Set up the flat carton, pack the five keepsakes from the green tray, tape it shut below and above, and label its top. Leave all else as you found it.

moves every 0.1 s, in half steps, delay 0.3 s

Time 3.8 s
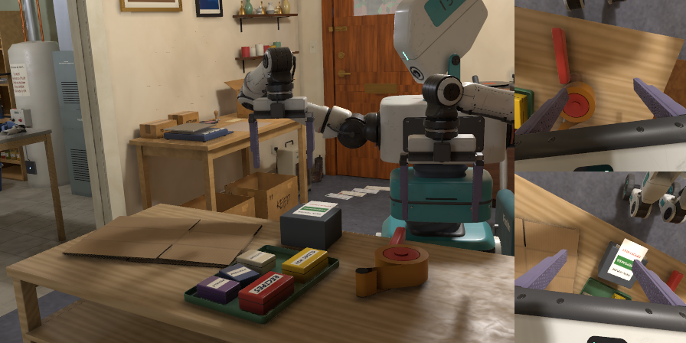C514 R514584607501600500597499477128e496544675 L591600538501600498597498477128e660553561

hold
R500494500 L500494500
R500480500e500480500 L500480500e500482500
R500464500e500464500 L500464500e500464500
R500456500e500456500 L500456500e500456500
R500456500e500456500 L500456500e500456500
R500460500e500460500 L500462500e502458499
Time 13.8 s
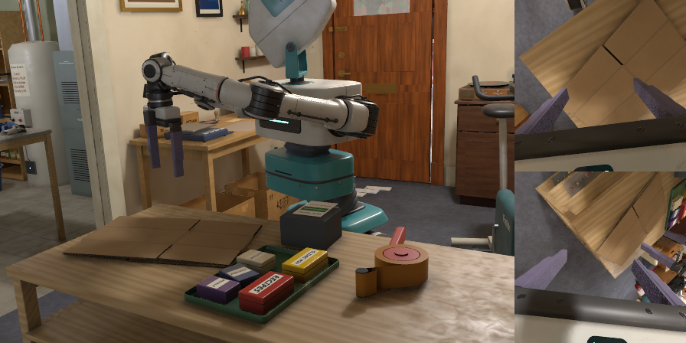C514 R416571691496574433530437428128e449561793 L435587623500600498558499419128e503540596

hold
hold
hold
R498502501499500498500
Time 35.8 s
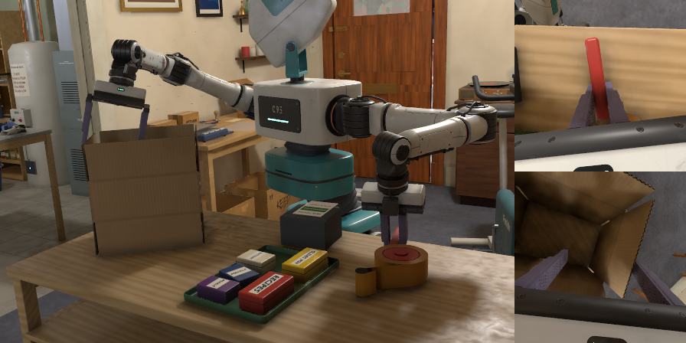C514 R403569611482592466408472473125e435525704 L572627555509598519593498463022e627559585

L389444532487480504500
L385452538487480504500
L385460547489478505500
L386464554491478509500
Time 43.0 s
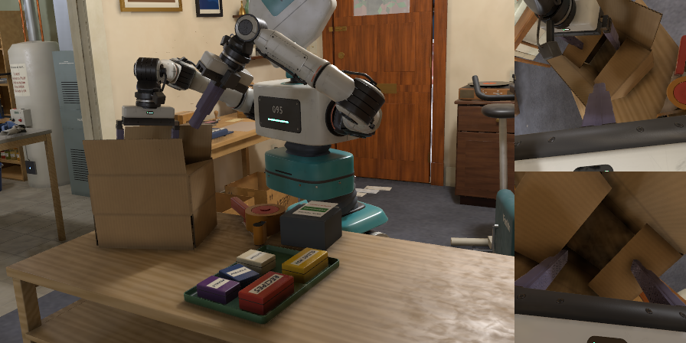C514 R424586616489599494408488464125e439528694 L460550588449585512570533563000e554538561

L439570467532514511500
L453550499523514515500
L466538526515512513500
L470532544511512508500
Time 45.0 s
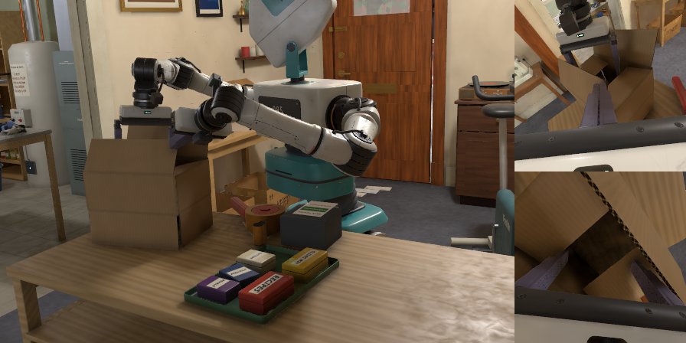C514 R421586619488599495408487463124e437528697 L446562591446544572584523550000e550567559

L493480468487474491500
L505468478484466490500
L515456490483460488500
L521454501481458485540
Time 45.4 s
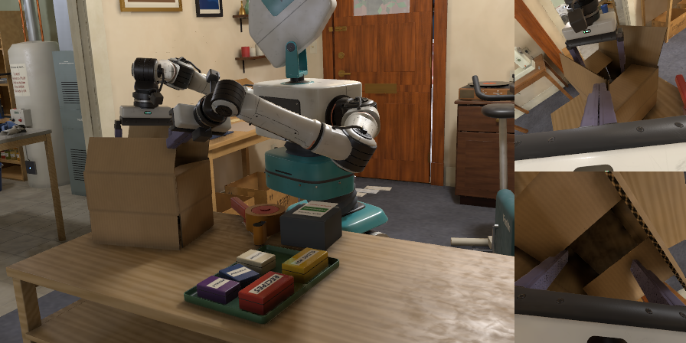C514 R422586619489599495408488463124e438528696 L445561587442548565580521555000e550565559

L522460509481456485540
L521470512482456486540
L517494516482458486540
L510518520484460486540
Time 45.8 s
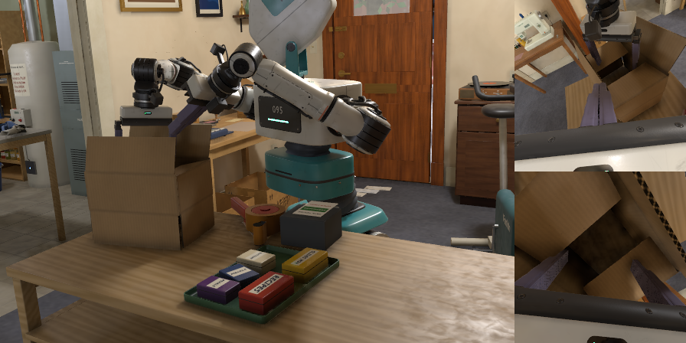C514 R422586618489599495408488463124e438528696 L448552586432562538563523574000e557555557

L504526518488466488533
L502520513489474492500
L502512508493486495500
hold
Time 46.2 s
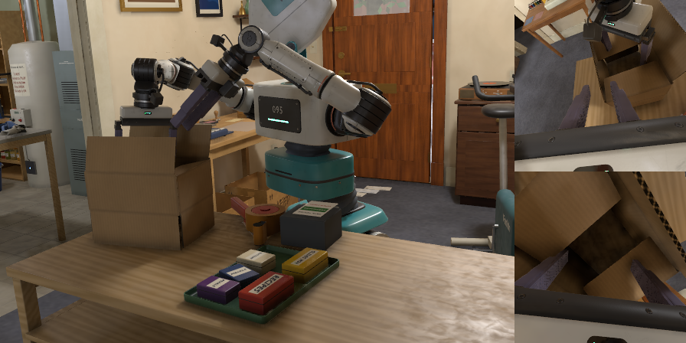C514 R422586618490599495408489463124e438528696 L452552590432573504537530588040e557543559

hold
hold
hold
L486514489508498498500e499504498
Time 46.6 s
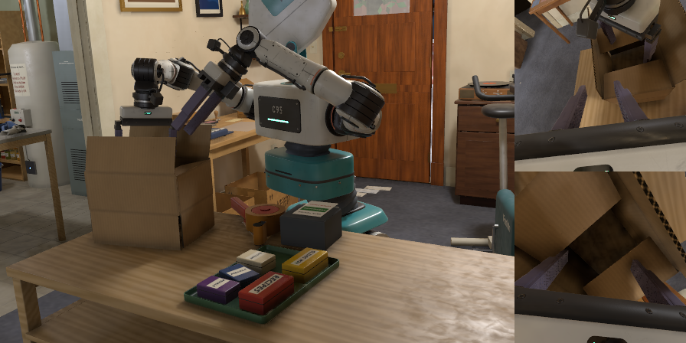C514 R422586618489599495408489463124e438528696 L452554591433574497532532589054e555541560

L471530481514496497500e490514498
L463538487512498497500e484516499
L462542494
L464538500
L471534501501500502500
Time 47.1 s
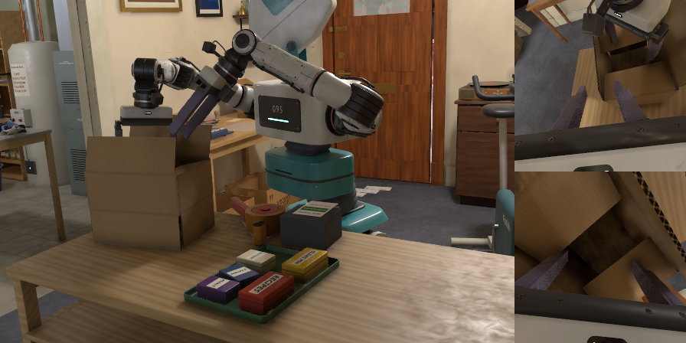C514 R422586618490599495408489463124e438528696 L448558589434576501531525592054e552543560

L484518499
hold
hold
L500500500500500500460
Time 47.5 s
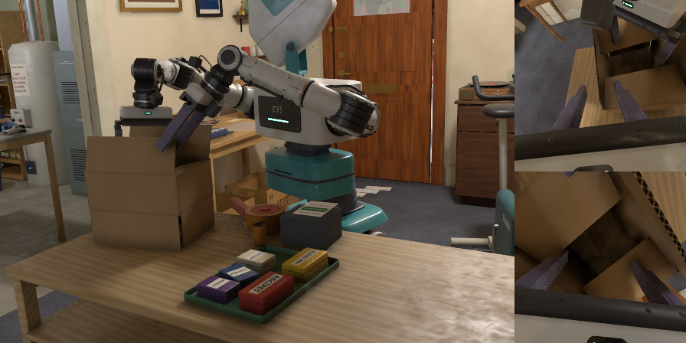C514 R422586618490599495408489463124e438528696 L441566589435576503531524592054e549546560

L500500500500500500460
L500500500500500500460
hold
L500500500500500500465
hold
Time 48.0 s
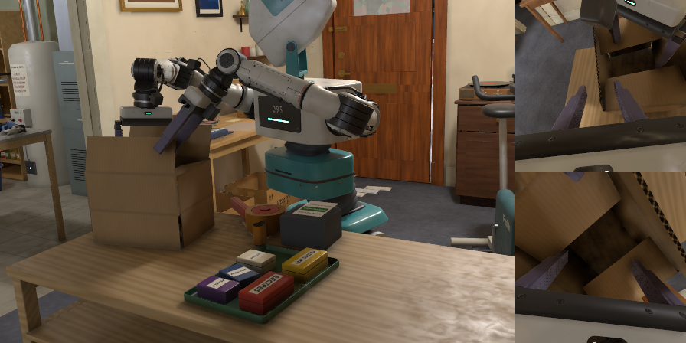C514 R422586618490599495408489463124e438528696 L441566589434575503531524592035e549546560

hold
hold
R496476500
R496448500 L500500500500496500500
R502446495499504498500 L510500497500490500500
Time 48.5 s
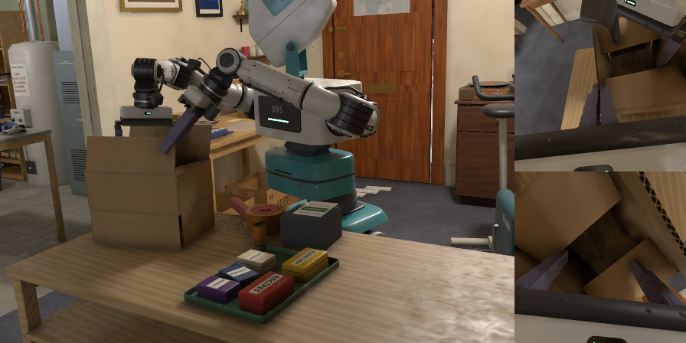C514 R422586618490599496408489463124e438528696 L441566588434575502531524592003e549546560

R511462490 L517500494502482499500
R514480488500504496500 L519500493502478499500
R516492488500506496500 L520500495502476499500
R515496486499506498500 L520500495500474500500
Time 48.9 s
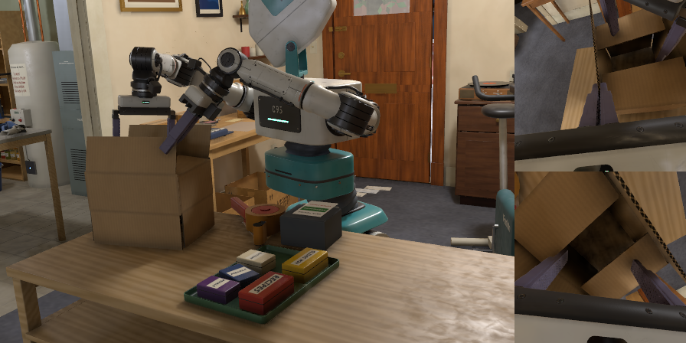C514 R422577618490599496407489464125e441525693 L442566588434575499527525593003e550545560

R517494485498506496500 L519502497500474500500
R519492484498506496500 L515502499501474502500
R521492483497506495500 L513504500501474502500
R521490483497506495500 L510504502501474502500
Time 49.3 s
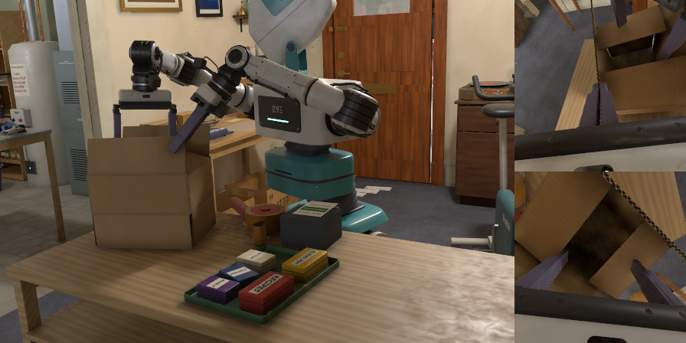C514 R424575616490599497407490466124e443524690 L448565587436576489513525596003e552543560

R522490482496508493500 L506506504498476501500
L500506504498484501500
hold
L492508506
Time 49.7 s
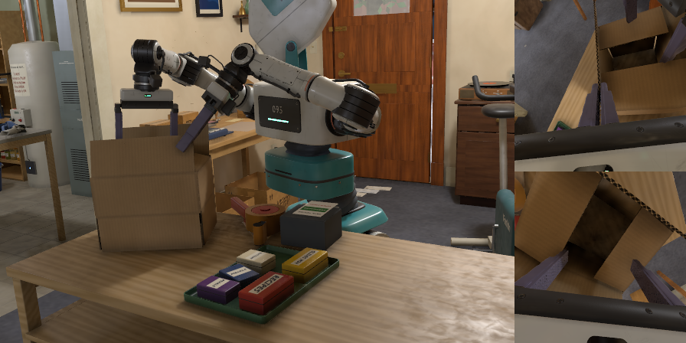C514 R425575615489599498406489468124e445524688 L452565586438576481500524597004e552542560

hold
R515492490
R505484491
R496472491
R503450492496504491500
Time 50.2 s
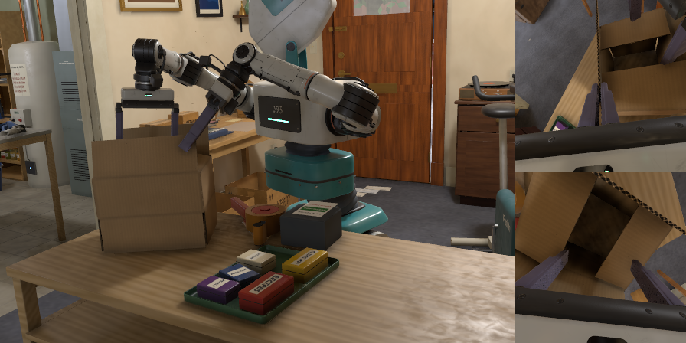C514 R425574614489599498406489469124e446524688 L453565586439576479495524597005e552541561

R516438492493504490500
R524456495495506494500
R527486496
R519498497499502498500
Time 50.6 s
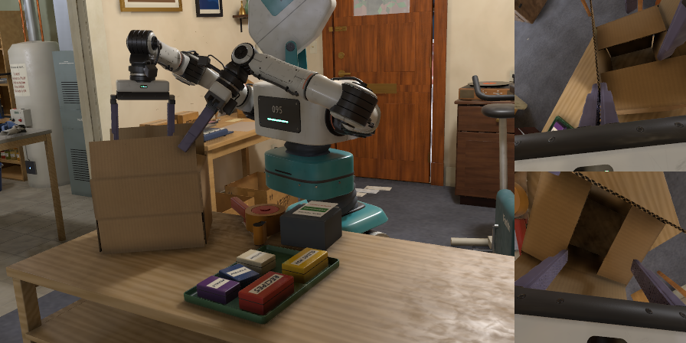C514 R424567613492600496405491469125e448524685 L452565586439576478494523597003e551541561

R506500499
hold
hold
R498524501
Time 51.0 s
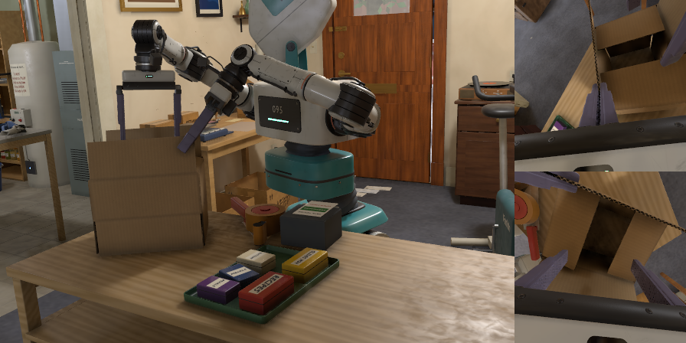C514 R429563613493600494404492472125e450521685 L452566587439576477493524597003e550541561

R499548503
R498558505500498500500
R498558505
R497560504
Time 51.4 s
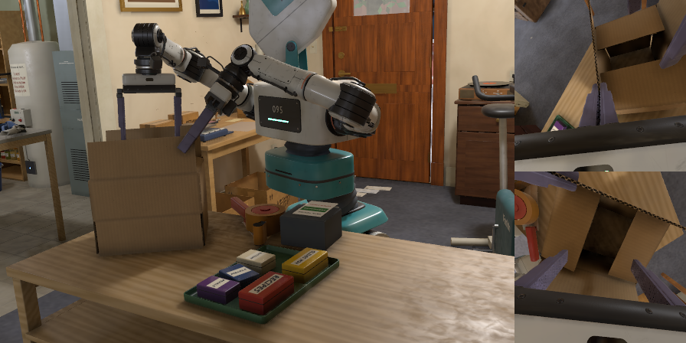C514 R429567613494600495404492472125e449522686 L452566586439576477493524597003e550541561

R498560505501498502500
R498554505
R495544504 L501498497498498501531
R497530504
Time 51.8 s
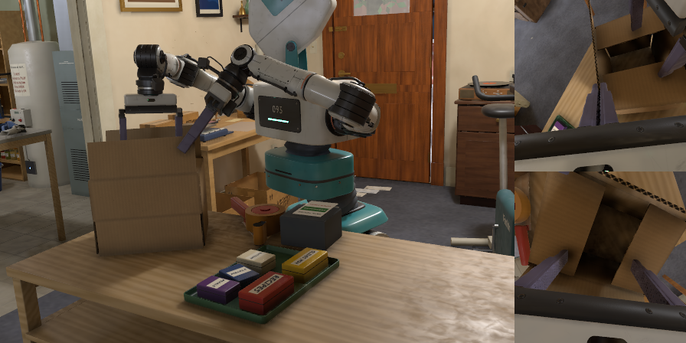C514 R428581614493600494405492471125e441527691 L452566587439576477493524597003e550541561

R499516503
hold
L498502501500500500500
L498502501
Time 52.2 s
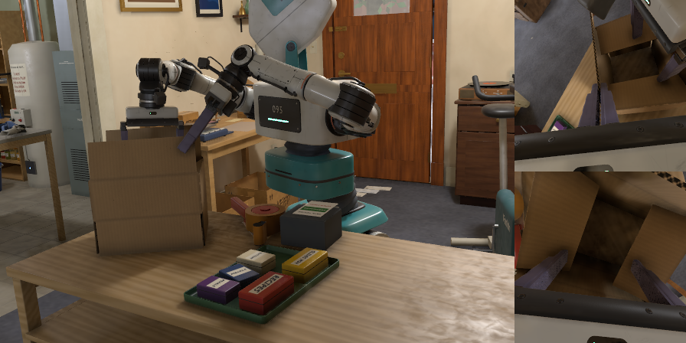C514 R428586614493600494405491470126e439529692 L452565586439575476493524597026e550541561

L503496501
L518476509501506502500
L536454518504512503466
L548440521504518503500
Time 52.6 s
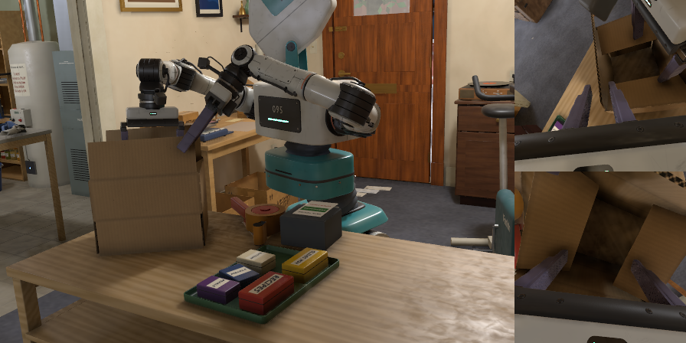C514 R428586614493600494405491470126e439529692 L452565587439575476493524597034e550541561

L547436519504524505500
L521456501508536507500
L490478480510548511500
L474492466511554513500e541546489
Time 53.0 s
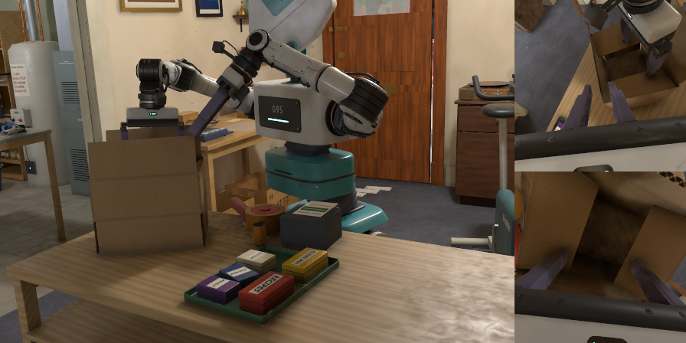C514 R428587614493600494405491470125e439529692 L460555590435574485503522597028e557539560

L473496462512554514500e521544492
L467516465510552515500e496550493
L459540467509550513500e478548495
L457554467508548512500
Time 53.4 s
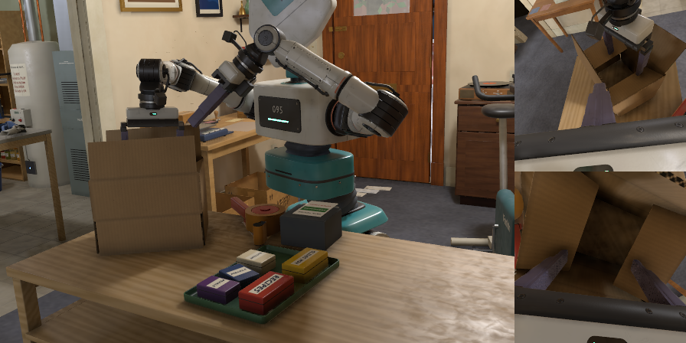C514 R428587614493600494405491470125e439529692 L459550586429568516536517592000e566546558

L459552476508548512500
L471534510509548513500
L485518543509548513500
L493516555507546514500
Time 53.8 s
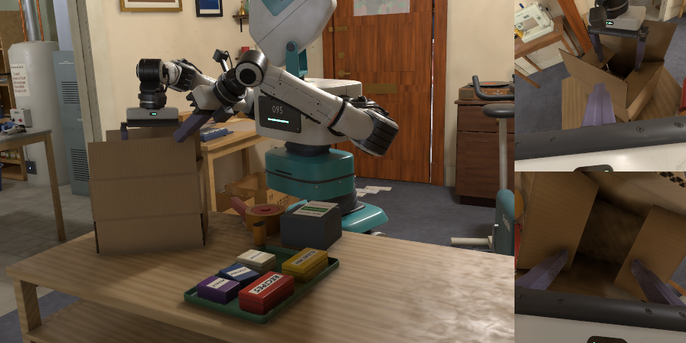C514 R428587614493600494405491470125e439529692 L449559578437558552570515569000e557558557

L494526552505538511500
L495540549504522505500
R498502501 L497554548501508502500
R499490498500500500500 L496564538
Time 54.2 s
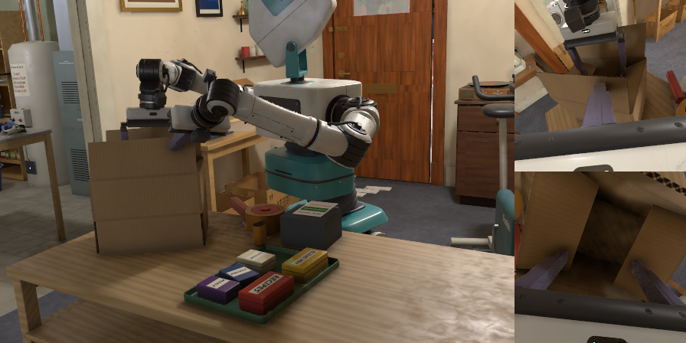C514 R428587614493600494405491470125e439529692 L446564588453548574588520543000e545564560

R502468495498502501500 L497564521
R507428492496502500500 L499546507
R510394493495502498500 L498528501
R510378497493504499500 L499518498
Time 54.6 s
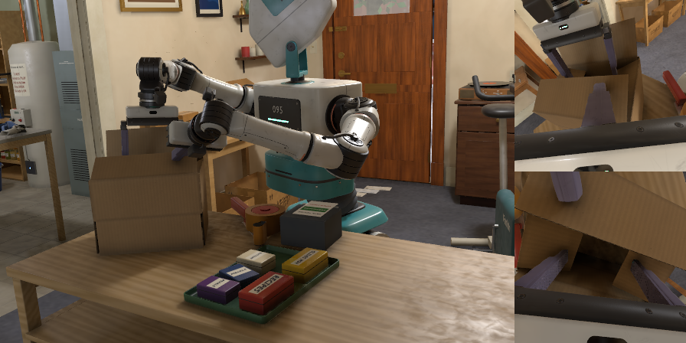C514 R428583614492599494405491471125e440528692 L446574597455546577589521540000e547571560

R506382504490506498460 L499516498
R489410532482512495460e492456557 L499516498
R474440564472516494460 L499518498
R461462588465520493500
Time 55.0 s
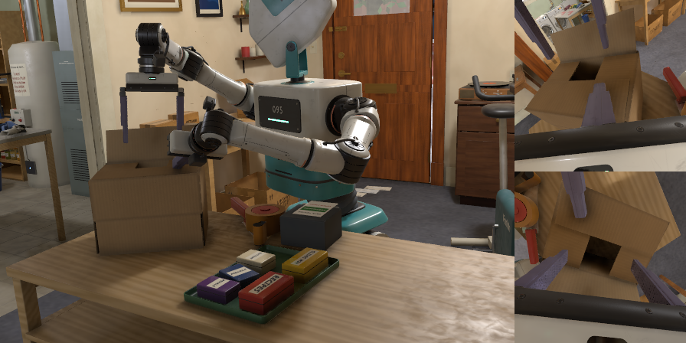C514 R430558614493599488404490474125e447519691 L446576597455546577589521540000e547572560

R459476598462522492460
R459494598460524491460
R460510595460524491460
R474548562467520492460
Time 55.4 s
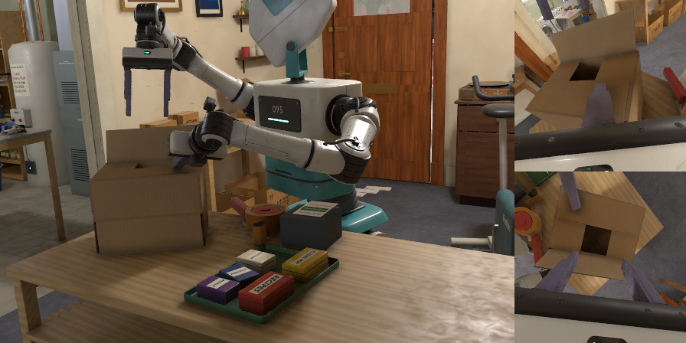C514 R423548632493593464401490491085e435516724 L446576597455545577589521540000e547572560

R495592516474514493500
R506598490482510495460e494550552
R506574490489506496460
R504542494495504498460
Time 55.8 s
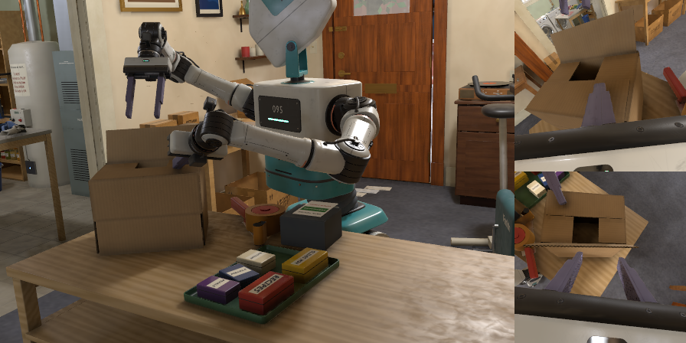C514 R418555646491582443400494508058e430527750 L446576597455545577589521540000e547572560

R501518497499502498460
R499504498500500500461
hold
hold
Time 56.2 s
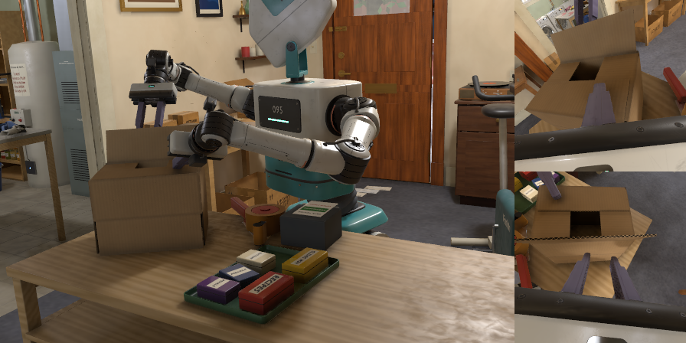C514 R419569644490577438401497513018e429535759 L446576597455545577589521540000e547572560

hold
hold
hold
hold
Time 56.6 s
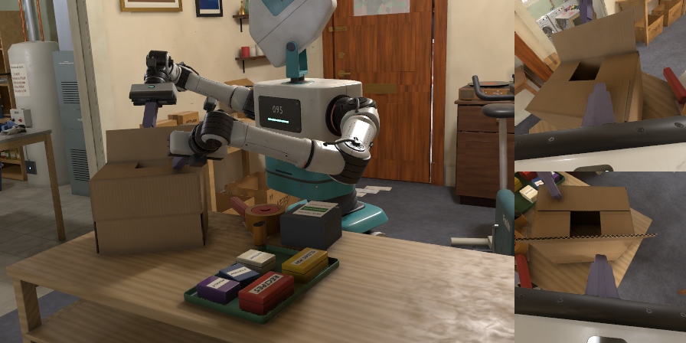C514 R419569644489577438401497513000e429535759 L446576597455545577589521540000e547572560

hold
R496500497
R496502497
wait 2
R502488477
R506474453
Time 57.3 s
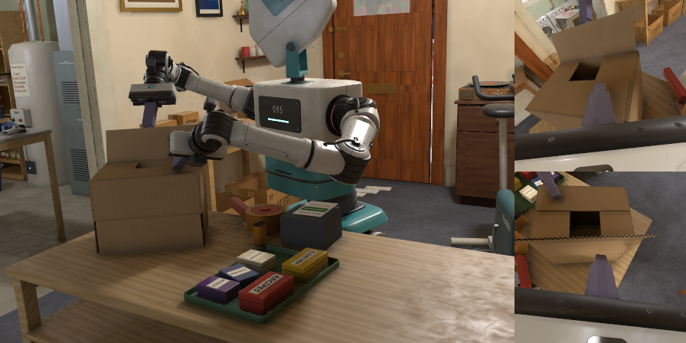C514 R419569644489577438401497513000e429535758 L446576597455545577589521540000e547572560

R508470438
R506470435501500502500
R506480430
R506496426
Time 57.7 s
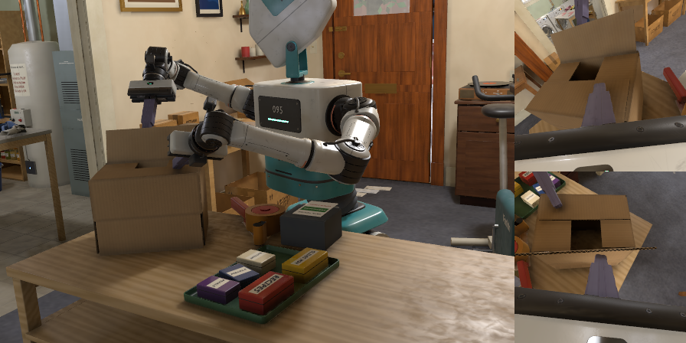C514 R420564635490578438401497513000e428531750 L446576597455545577589521540000e547572560

R508518429e500492440
R507536437e499498449 L499518503497500495500
R508552447
R507564459
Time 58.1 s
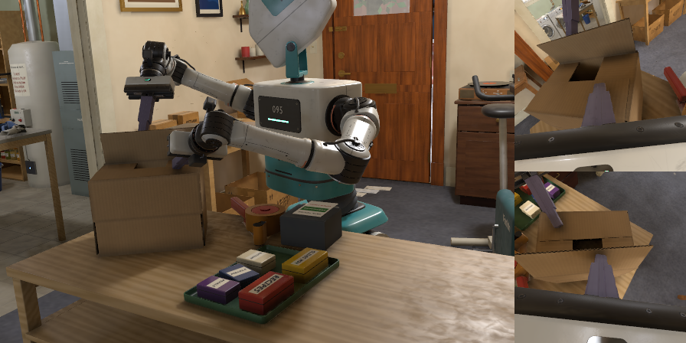C514 R421564620489578439401496513000e427527735 L446576597455546577589521540000e547572560

R505566478
R503560492 L501514506
R502542499 L499502516
R503524501 L499490530
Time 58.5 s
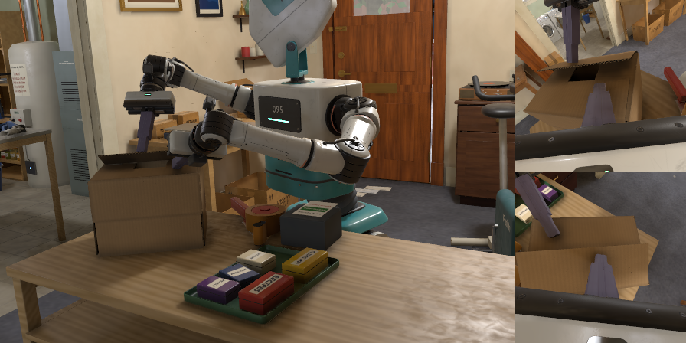C514 R422574612488577437401495513000e426530728 L445576597455546577589521540000e547572560

L495492549
L493502559
L494512552
L495518536
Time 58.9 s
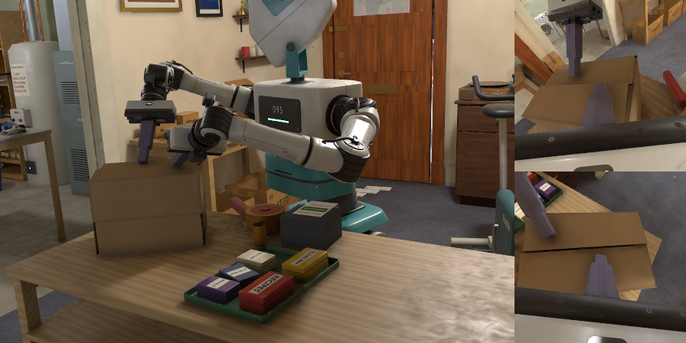C514 R422577611488577437401495513000e426531729 L445574603455547576589520540000e546571560

L497524517
L500528504
L501528502
hold
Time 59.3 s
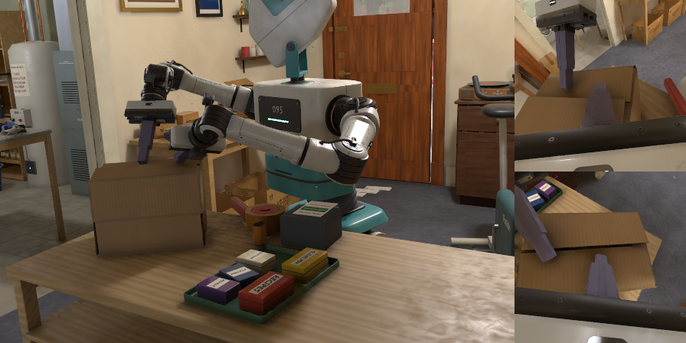C514 R422577611488577437401495513000e426532729 L444576611455547576589520540000e546573561

hold
R504490507
R511462513505496497540
R539444521511490504540 L500528500
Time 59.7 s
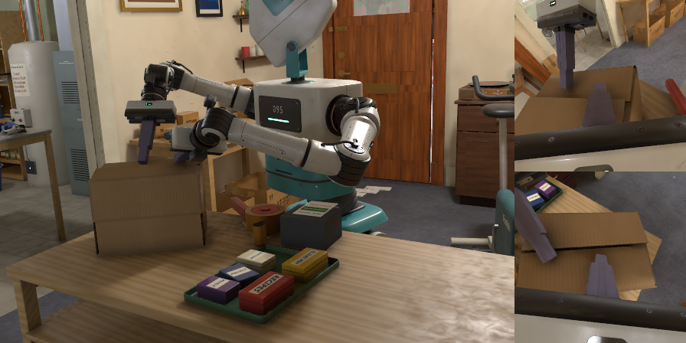C514 R422577612488577437401495513000e426532729 L444576611454545577589521541000e547574561

R576454527518482509540
R607476528524476513540e529448477
R622498527529474515525e536444460
R627514522534474515500e542450439
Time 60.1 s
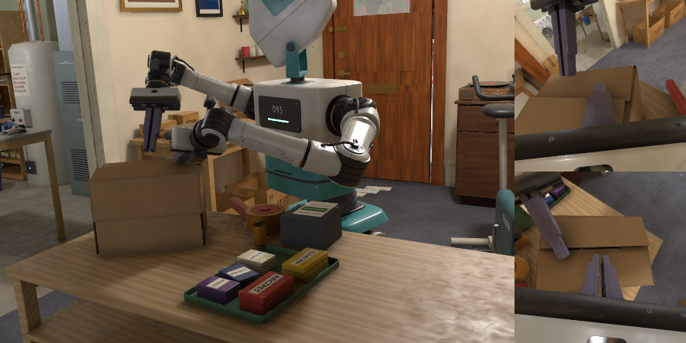C514 R432567616490581442400492505027e429525728 L444576611454545577589521541000e547574561

R625526519539474512500e548458421
R621544519542478508500
R609564518546482507500
R588588521546486502500
